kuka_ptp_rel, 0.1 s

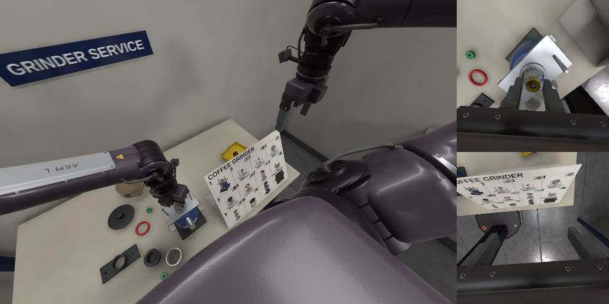R joints 28 141 -16 126 -77 47 112, 283 -427 464, 0 0 -100, 0 -100 0, 110. L joints 102 3 -118 97 -62 9 -46, 405 -33 182, -1 1 -100, -76 -65 0, 32. Torso joints 805. Base. Camera 115 -50 751, 50 -39 -77, -62 -79 0

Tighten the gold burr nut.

R: PTP_REL {A1 -0.01, A2 0.09, A3 0.10, A4 -0.05, A5 -0.06, A6 0.13, A7 -0.05}
L: PTP_REL {A1 -1.31, A2 0.88, A3 1.69, A4 -0.01, A5 -1.58, A6 -1.26, A7 12.28}
